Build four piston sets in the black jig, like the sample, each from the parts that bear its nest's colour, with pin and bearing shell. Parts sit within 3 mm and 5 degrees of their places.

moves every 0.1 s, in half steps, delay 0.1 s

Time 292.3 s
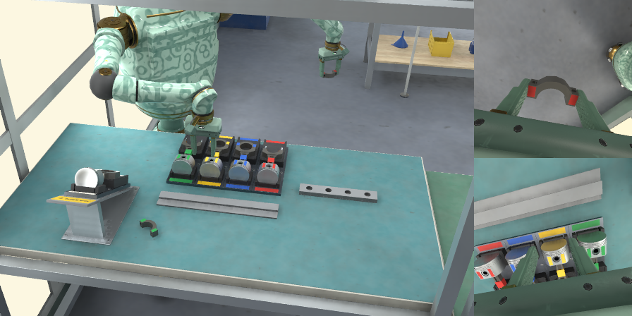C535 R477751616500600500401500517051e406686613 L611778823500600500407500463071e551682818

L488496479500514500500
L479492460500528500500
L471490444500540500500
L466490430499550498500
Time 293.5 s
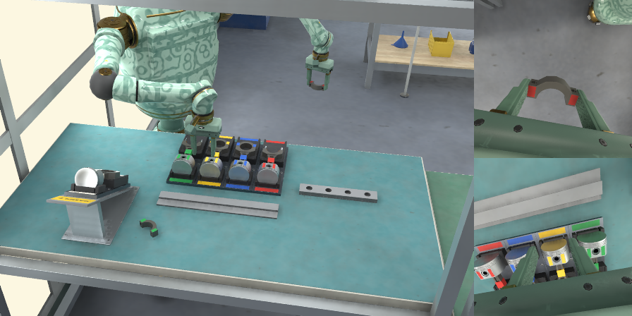C535 R477751616500600500401500517051e406686613 L591774782500600500420500559071e548676822

L460492417500558500500
L461492418500556500500
L460492420498556501500
L460494420498558501500
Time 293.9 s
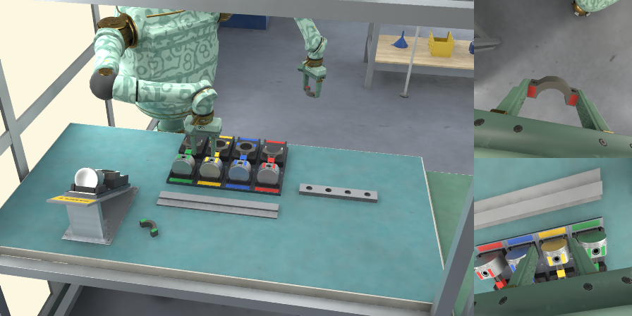C535 R477751616500600500401500517051e406686613 L583772763500600500453500588071e551680818

L460494420500558500500
L461494418499556498500
L461494418497556500500
L461494421498556501500e525530447
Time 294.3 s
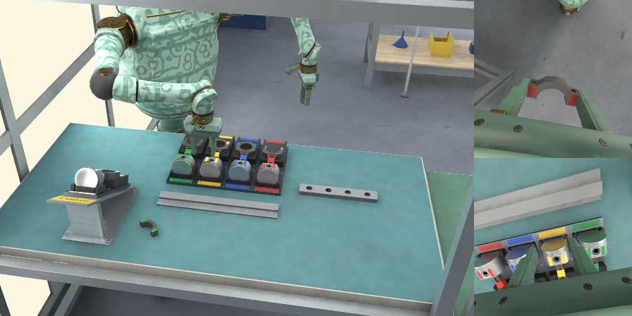C535 R477751616500600500401500517051e406686613 L574772745500600500495500600071e556687811

L461496421500556500500
L461496418499558498500
L460498420499558498500
L460498420500558500500
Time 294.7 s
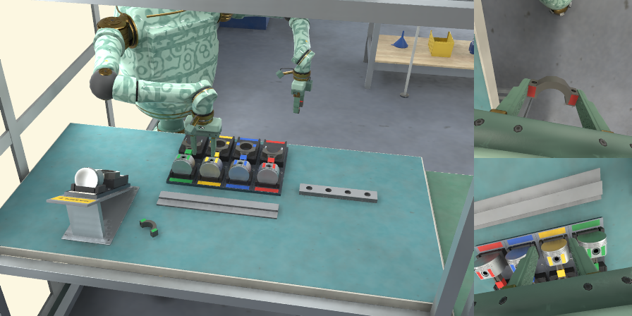C535 R477751616500600500401500517051e406686613 L566771727500600500538500593071e561694798

L461498418500556500500
L461498418499556498500
L461498421499556498500
L463498420500558500500
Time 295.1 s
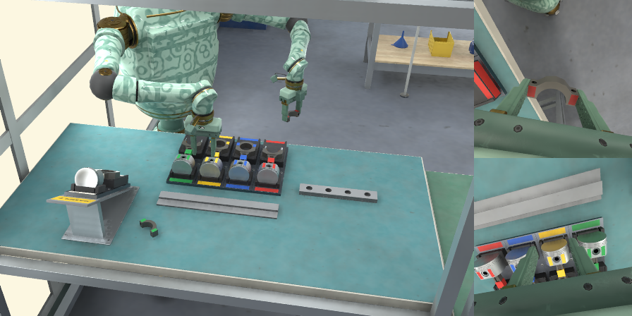C535 R477751616500600500401500517051e406686613 L557771710500600501573499568071e564701782

L463498420500558500500
L461500418499556498500
L461500418497556500500
L461502421497556500500
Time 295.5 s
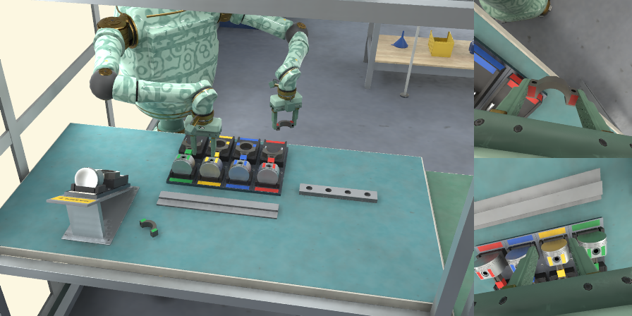C535 R477751616500600500401500517051e406686613 L549772691500600501595499530071e563706764

L464502424499554498500
L468506433499546498500
L475508449499536498500
L485512468499524498500
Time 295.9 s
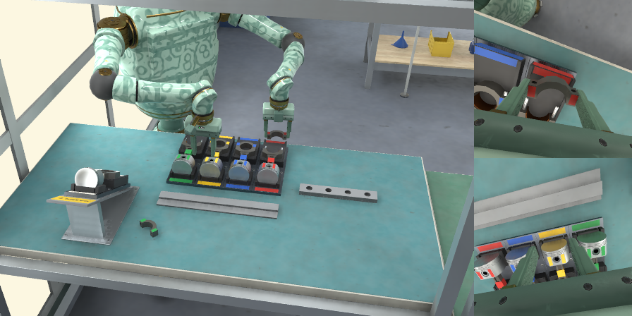C535 R477751615500600500401500517051e406686613 L542773676500600501600500492071e558710747

L493514485498512501500
L496510495498504501500
hold
hold
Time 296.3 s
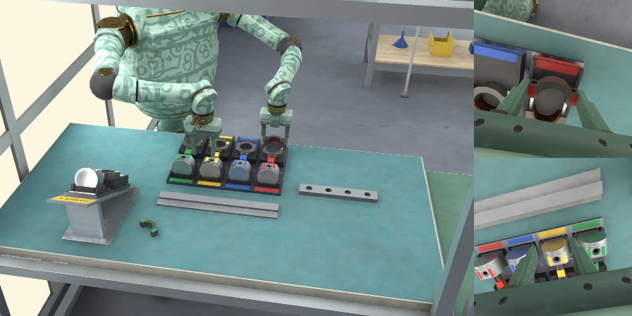C535 R477751616500600500401500517051e406686613 L540775673500600501599500484071e555712743

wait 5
L500500500
L499504498500500503500
L498508497501500504500
L499508496502500506500
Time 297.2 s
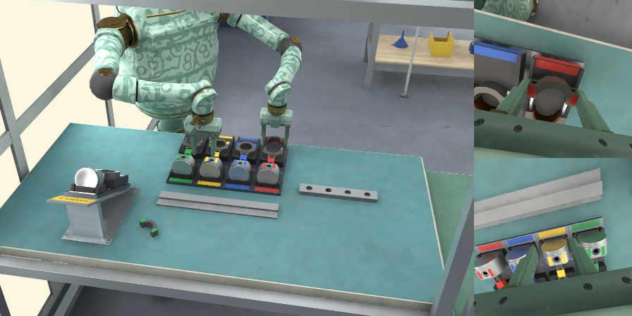C535 R477751616500600500401500517051e406686613 L540776672500600501599500484071e555712743

L499506496501500504500
hold
L500500500
hold
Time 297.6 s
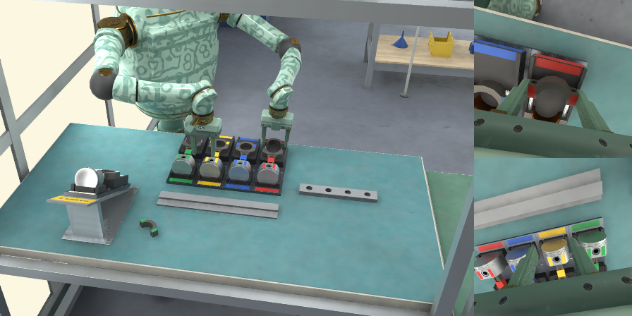C535 R477751616500600500401500517051e406686613 L540778671497600502599504484071e554713742

L502500499499500498500
L499502498498500494500
L498502497498500491500
L497502492
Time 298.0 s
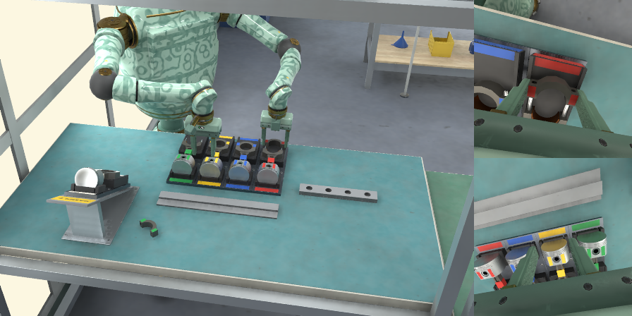C535 R477751616500600500401500517051e406686613 L540778671500600501599500484071e554714742

L498500491
L498498491
L497498490
L496496488
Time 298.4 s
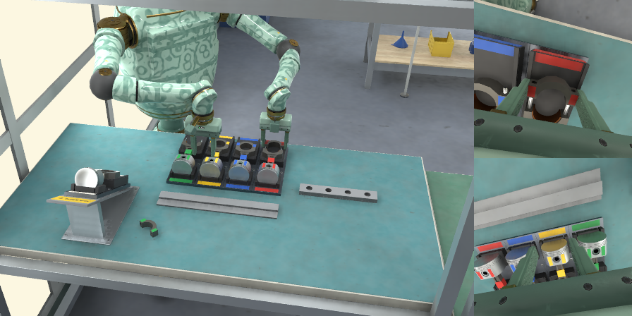C535 R477751616500600500401500517051e406686613 L540779669501600501599499484071e553714740

L497496490
L500498490
L499498488
L497498490
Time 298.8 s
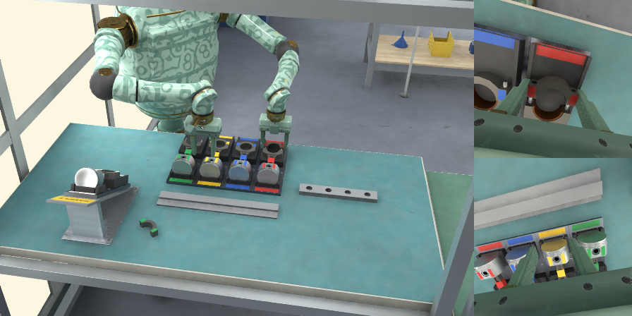C535 R477751616500600500401500517051e406686613 L539779667501600501599499484071e552714737

L497498490
L497498490
L497498490
L498498491
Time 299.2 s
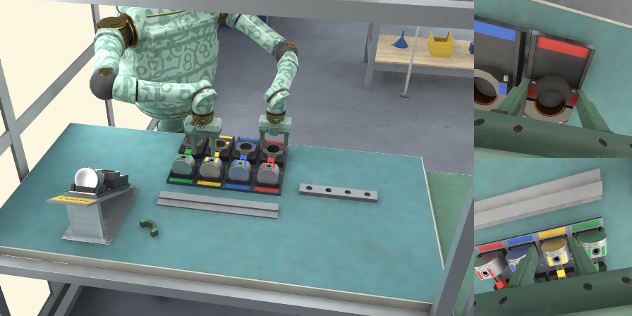C535 R477751616500600500401500517051e406686613 L539779664501600501599499484071e551714735

L499498493
hold
hold
hold
R494502492500504500540 L499498498500500500517
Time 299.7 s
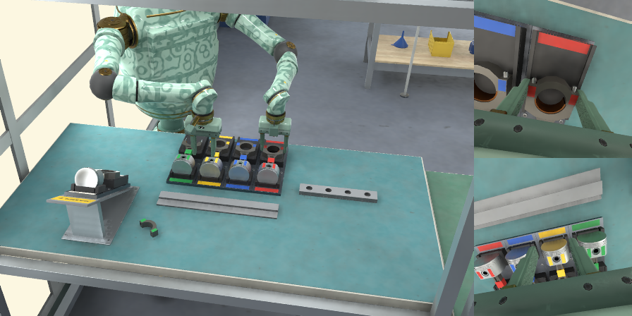C535 R477751616500600500401500517051e406686613 L539779663501600501599499484071e550714734

R484506482500508500500
R469512463500514500500
R458518447500522500500
R448524434500528500500
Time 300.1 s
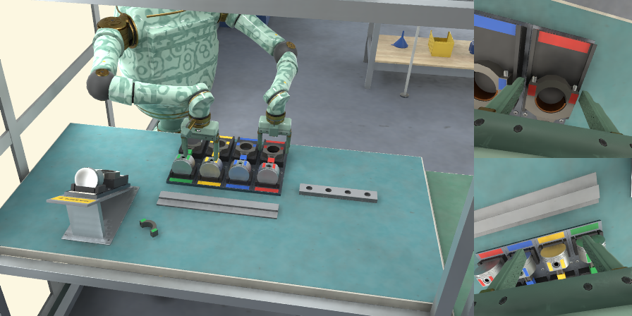C535 R473753611500600500403500523091e402687613 L539779663501600501599499484088e550714733

R442528429500530500500 L500498503
R440532427499530498500 L500490503
R440534427497530500500 L498480501
R440536427498530501500 L500468500
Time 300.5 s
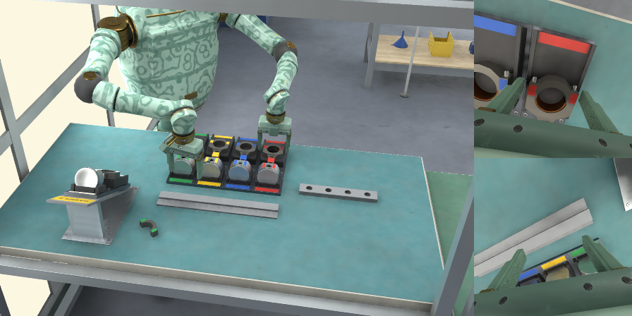C535 R461759596500600500410500544091e393690613 L539778663501600501599499484088e550713734

R442540429500530500500 L501460502
R443542430499530498500 L500466503498500501500
R445542434497528500500 L498476501
R454536442498524501500 L498488501
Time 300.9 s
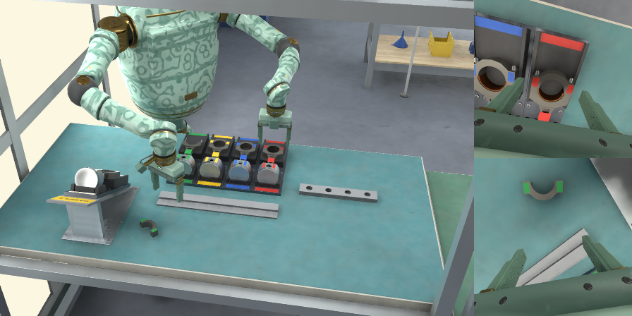C535 R448768581500600500422500563091e388694615 L539771663501600500599499484088e552710734

R464530454500518500500
R477520470499512498500
R486512483497508500500
R494504492
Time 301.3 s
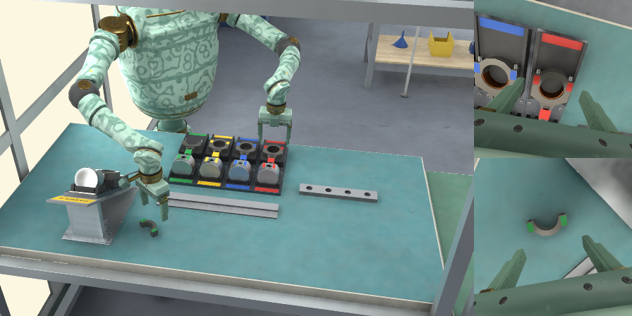C535 R440775570500600500432500574091e388697615 L539769663500600500599500484088e553709734

hold
hold
R499502498
R495506497
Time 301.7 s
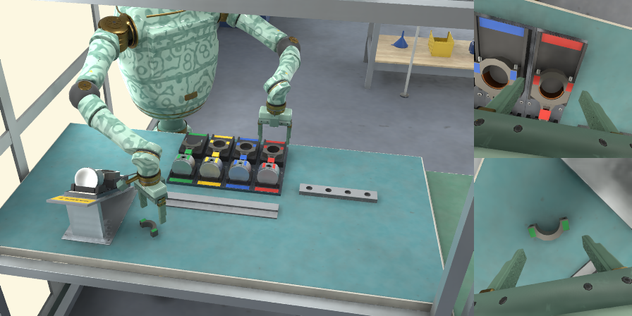C535 R439775569500600499434500575091e388697615 L539769663500600500599500484088e553709734

R491514492
R486522486
R486528486
R489530486e516510500
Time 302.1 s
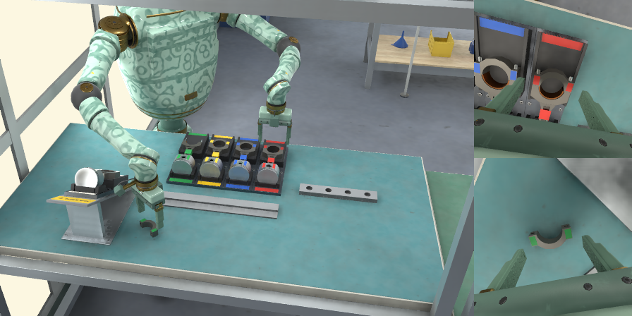C535 R437779567500600500434500575091e389699616 L539769663500600500599500484088e553709734

R494528492
R499524498
R498518501
R498510501
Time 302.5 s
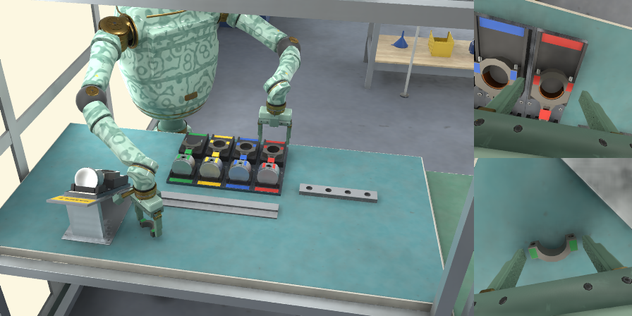C535 R436785565500600500433500575091e392702616 L539770663500600500599500484088e553709734

R500504500
hold
hold
hold
R498498501500500500465
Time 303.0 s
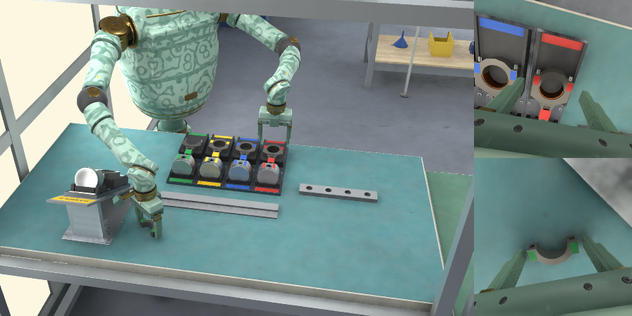C535 R436786565500600499434500575091e393703616 L539769663500600500599500484088e553709734

hold
hold
hold
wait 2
R501488504
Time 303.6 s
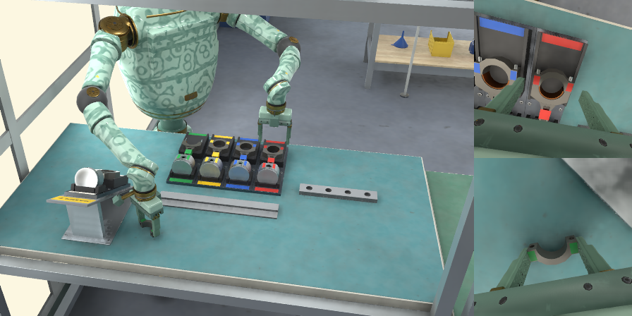C535 R436786565500600499434500575071e393703616 L539769663500600500599500484088e553709734

R503476510
R508464532500496500500
R513456559500490500500
R516454579500486500500
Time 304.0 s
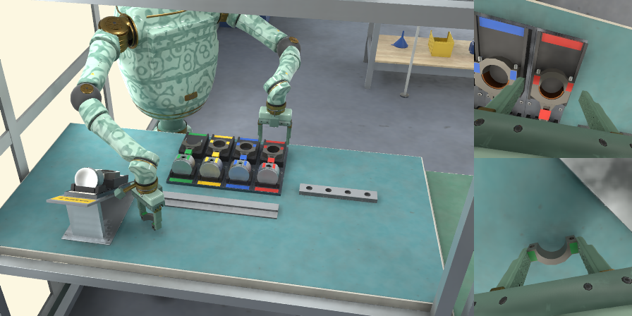C535 R437782568500600499433501574071e389700616 L539770663500600500599500484088e553709734

R520454591503484500500
R523456597503484500500
R523456597503484500500
R523456597503484500500
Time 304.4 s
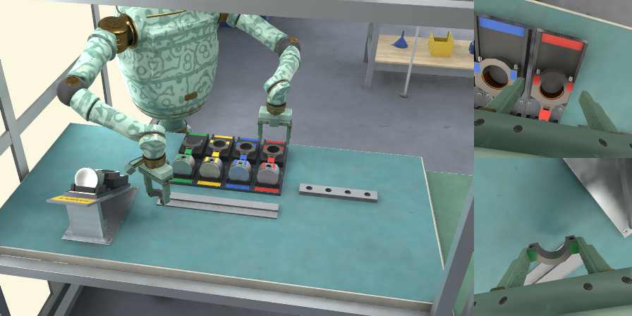C535 R441773587500600498425501566071e379694616 L539770663500600500599500484088e553709734

R523456597503484500500
R523458597501484502500e505480496
R524460598501484502500e511480494
R525468600502484499500
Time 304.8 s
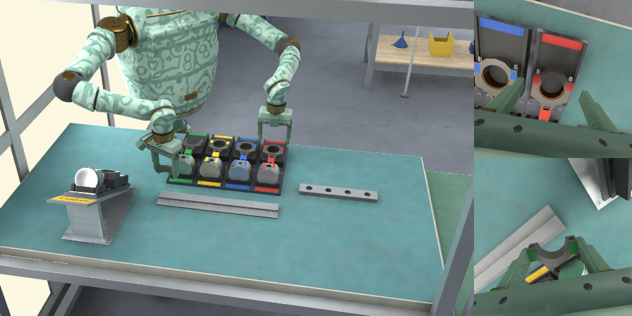C535 R447762610500600498417501555071e377690616 L539769663500600500599500484088e553709734

R525478603503484500500
R523488604501482502500
R524496605500482500500
R524500605502482499500
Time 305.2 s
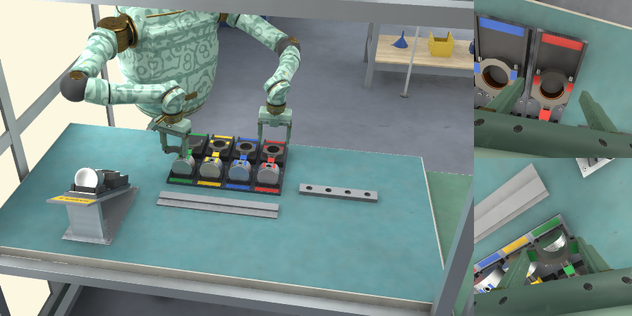C535 R452759629500600499411501546071e383689615 L539770663500600500599500484088e553709734

R526502604503482500500
R525510603501484502500
R523516604500484500500
R523520601502484499500
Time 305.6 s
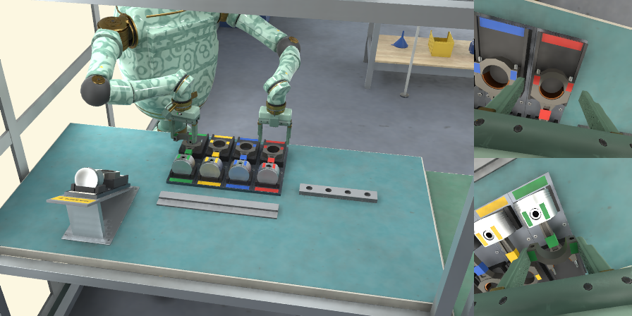C535 R458761654500600499406500533071e398692614 L539769663500600500599500484088e553709734

R522524600502484499500
R521526595500484500500
R521526588500484500500
R516530566502488499500
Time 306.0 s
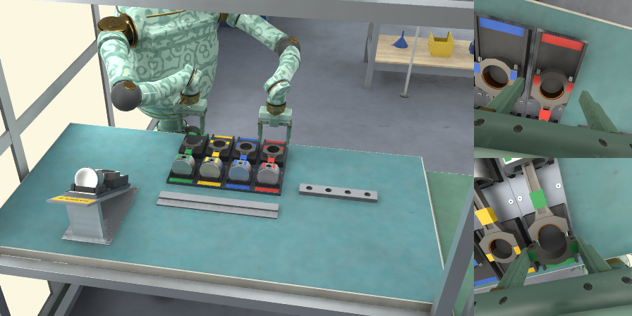C535 R463766675500600499402500521071e419699618 L539769663500600500599500484088e553709734

R509534544502494499500
R503532523502498499500
R501522507
R500510500
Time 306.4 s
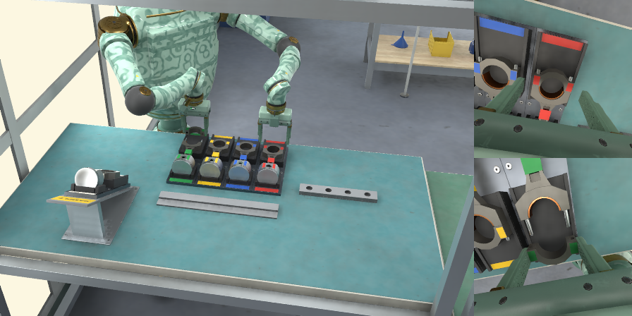C535 R465774684500600499401500517071e428706624 L539769663500600500599500484088e553709734

R500502500
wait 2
R499500498
R498504497500500503500
R499508496499500506500
